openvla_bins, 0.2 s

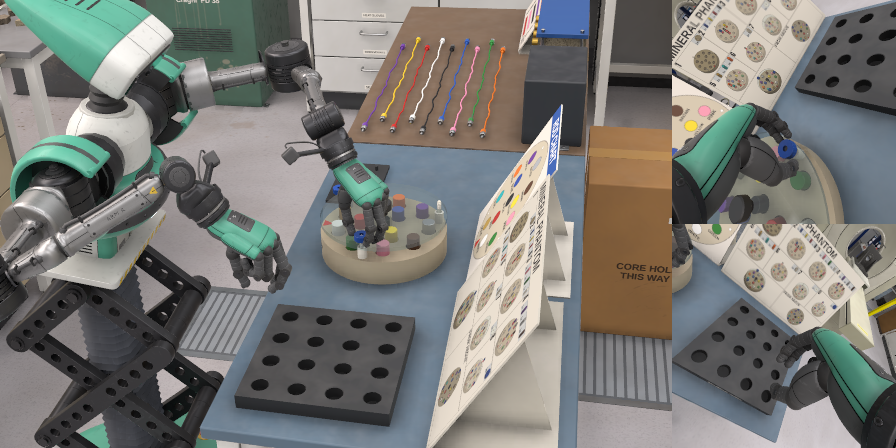R -122 91 1523, 5 86 51, 98 5 -19, 31, tips 15 24 124, 23 70 125, 6 70 125, -10 40 66, -22 39 59. L 47 19 1789, 4 85 52, -69 -35 63, 32, tips 15 -23 124, 24 -70 125, 6 -70 125, -10 -40 61, -22 -40 57. Base. Camera 1039, -5 -85 -52

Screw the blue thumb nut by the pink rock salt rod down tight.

128 128 128 128 128 128 80 128 128 128 128 128 128 128 128 128 128 128 128 128 128 128 128 128 128 124 57 86 85 128 128 128 128 128 128 128 128 128 128 128 129 128 128 129 128 128 128
